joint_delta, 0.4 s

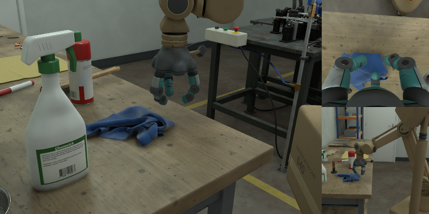R joints -10 25 122 0 90 -98, 561 92 978, 0 0 -100, -31 95 0, 43, tips 0 -31 119, 28 16 119, -28 16 119. Torso joints 48. Camera 529 867 1273, 7 -92 -39, -100 -9 2

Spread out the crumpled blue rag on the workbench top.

R449527502503497525501t500499501i500500501m500500501
